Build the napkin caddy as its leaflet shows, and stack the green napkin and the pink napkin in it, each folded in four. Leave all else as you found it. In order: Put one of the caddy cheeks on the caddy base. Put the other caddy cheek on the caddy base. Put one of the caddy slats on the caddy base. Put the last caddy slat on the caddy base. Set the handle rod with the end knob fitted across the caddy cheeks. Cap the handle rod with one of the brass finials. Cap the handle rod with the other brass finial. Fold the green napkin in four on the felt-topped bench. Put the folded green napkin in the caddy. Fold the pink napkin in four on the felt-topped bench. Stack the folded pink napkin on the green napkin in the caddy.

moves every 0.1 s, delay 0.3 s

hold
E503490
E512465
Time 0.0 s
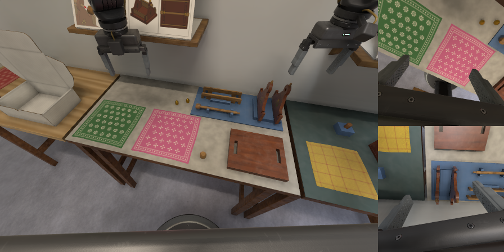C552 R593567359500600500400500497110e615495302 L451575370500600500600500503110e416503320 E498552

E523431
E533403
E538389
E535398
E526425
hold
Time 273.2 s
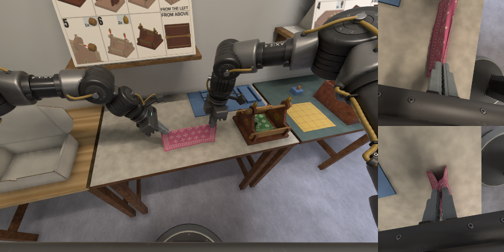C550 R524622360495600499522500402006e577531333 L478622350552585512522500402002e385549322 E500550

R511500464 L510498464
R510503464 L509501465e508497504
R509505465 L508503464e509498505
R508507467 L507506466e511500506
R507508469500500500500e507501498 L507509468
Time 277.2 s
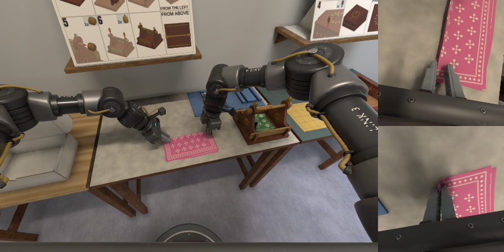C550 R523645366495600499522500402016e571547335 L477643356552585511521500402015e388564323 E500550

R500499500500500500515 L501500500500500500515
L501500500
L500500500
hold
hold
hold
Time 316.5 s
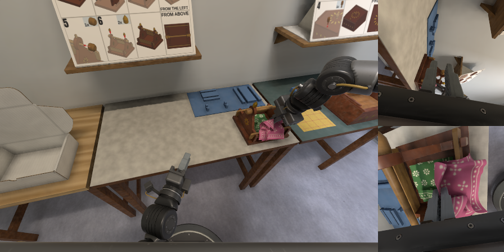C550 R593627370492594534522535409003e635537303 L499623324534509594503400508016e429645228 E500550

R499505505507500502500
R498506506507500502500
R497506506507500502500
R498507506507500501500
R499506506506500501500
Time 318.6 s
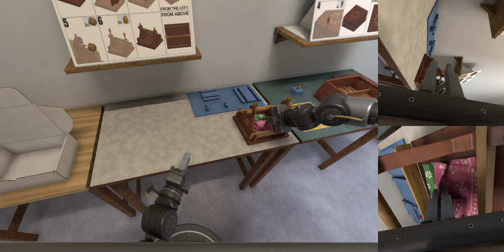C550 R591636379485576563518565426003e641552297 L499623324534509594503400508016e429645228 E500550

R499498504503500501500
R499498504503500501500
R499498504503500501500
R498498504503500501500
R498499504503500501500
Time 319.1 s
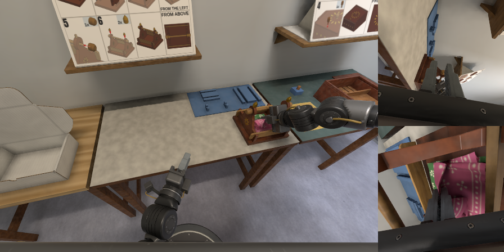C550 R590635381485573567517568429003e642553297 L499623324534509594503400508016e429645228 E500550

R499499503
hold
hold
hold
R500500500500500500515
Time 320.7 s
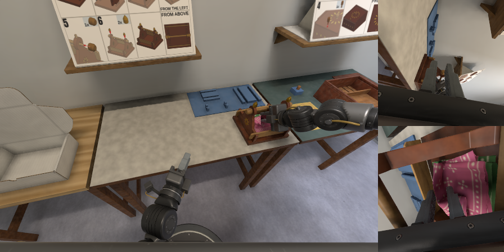C550 R590635383483570570516572432028e642554296 L499623324534509594503400508016e429645228 E500550

R500498499
R501496497e502493499
R502493495e504493496
R502491492
R502490490
R502490490
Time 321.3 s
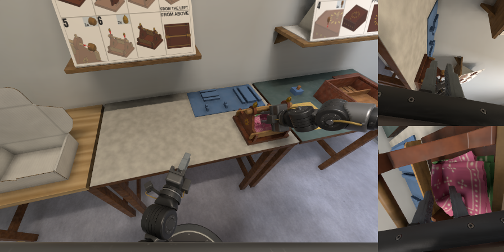C550 R590633382483570570516572432030e642553296 L499623324534509594503400508016e429645228 E500550

R502490491499500500500
R502490491
R502490491
R502490491
R503490490500500499500
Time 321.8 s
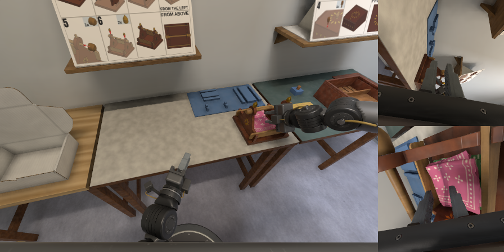C550 R591629378483570569516571432030e645551292 L499623324534509594503400508016e429645228 E500550

R503490489
R503491490
R502492491499500500500
R502495494
R501497497
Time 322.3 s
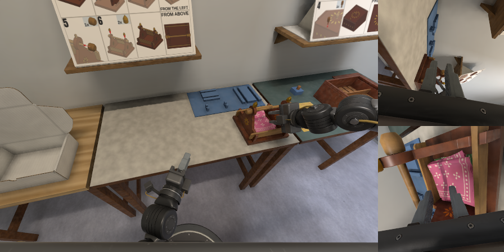C550 R593623372484570569516571432030e648548286 L499623324534509594503400508016e429645228 E500550

hold
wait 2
R500497497500500500503 L500500500500500500514
R501493494500500500508 L500500500500500500527
R503488489
R504485486499500500506 L500500499500500500527
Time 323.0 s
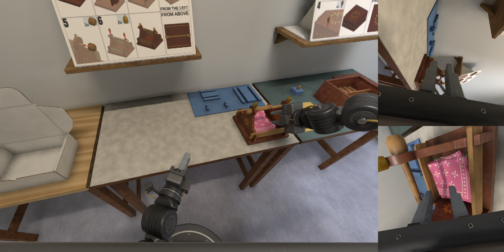C550 R593622370484571569516571431030e649548284 L499623324534509594503400508016e429645228 E500550

R505482484
R505482484498500500512 L500500499500500500514
R507483483 L499500500
R510483482498500499517 L499500500500500500514
R514483481497500499500
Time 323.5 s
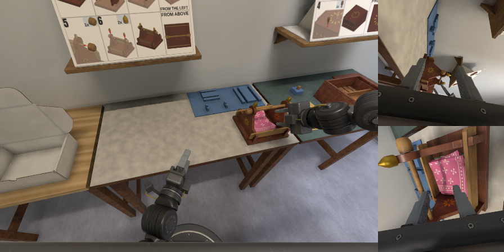C550 R595615364484571568516570431050e652545277 L499623323534509594503400508063e429645228 E500550

R517481481496500499520 L500500500500500500514
R518480481496500499500 L500500500
R519479481496500499518 L500500500500500500513
R519481483496500499500
R518483484496500499507
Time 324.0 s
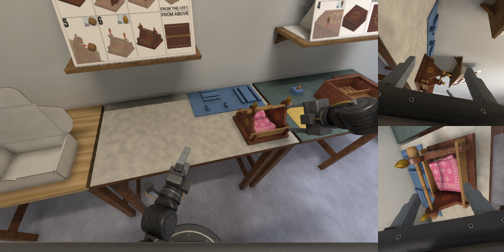C550 R601606355485575565517567427089e656544266 L499623324534509594503400508097e429645228 E500550

R513487488497500499500
R508491492
R504496497499500500500
R502498499499500500500
hold
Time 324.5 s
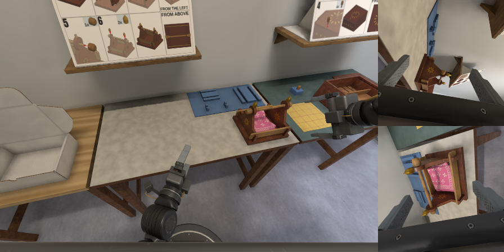C550 R609598348486578561518562424110e658544259 L499623324534509594503400508110e429645228 E500550

hold
R499500500
hold
hold
hold
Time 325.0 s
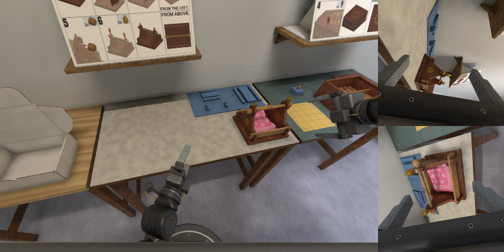C550 R610597347486579560518561423110e658544258 L499623323534509594503400508110e429645228 E500550

hold
hold
hold
hold
hold
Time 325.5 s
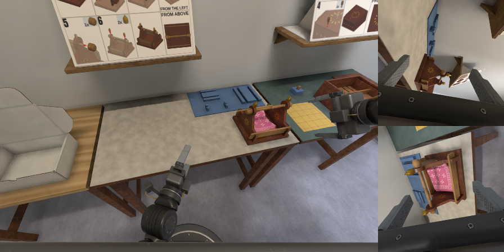C550 R610597347486579560518561423110e658544258 L499623323534509594503400508110e429645228 E500550

R500500500
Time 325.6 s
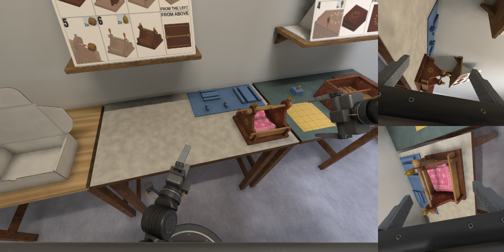C550 R610597347486579560518561423110e658544258 L499623323534509594503400508110e429645228 E500550

done
